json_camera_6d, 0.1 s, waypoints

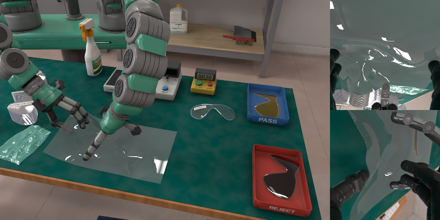R -265 47 874, 63 71 33, 74 -40 -54, 46, tips 0 -32 145, 12 31 147, -12 31 147. L -199 85 885, -52 55 66, -29 61 -74, 126, tips 0 75 146, 12 -74 147, -12 -74 146. Camera 621, 1 -80 -60
{"right": {"position": [-0.265, 0.047, 0.874], "rotation": [0.252, -0.582, 0.773, 0.737, -0.402, -0.543], "gripper": 0.046, "thumb": [0.000, -0.032, 0.145], "index": [0.012, 0.031, 0.147], "middle": [-0.012, 0.031, 0.147]}, "left": {"position": [-0.199, 0.085, 0.885], "rotation": [0.805, 0.570, 0.163, -0.286, 0.614, -0.736], "gripper": 0.126, "thumb": [0.000, 0.075, 0.146], "index": [0.012, -0.074, 0.147], "middle": [-0.012, -0.074, 0.146]}}

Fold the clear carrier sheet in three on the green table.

{"right": {"position": [-0.255, 0.029, 0.858], "rotation": [0.251, -0.586, 0.770, 0.663, -0.475, -0.578], "gripper": 0.045, "thumb": [0.000, -0.032, 0.145], "index": [0.012, 0.031, 0.147], "middle": [-0.012, 0.031, 0.147]}, "left": {"position": [-0.199, 0.085, 0.886], "rotation": [0.806, 0.569, 0.162, -0.286, 0.615, -0.735], "gripper": 0.126, "thumb": [0.000, 0.075, 0.145], "index": [0.012, -0.075, 0.147], "middle": [-0.012, -0.074, 0.147]}}
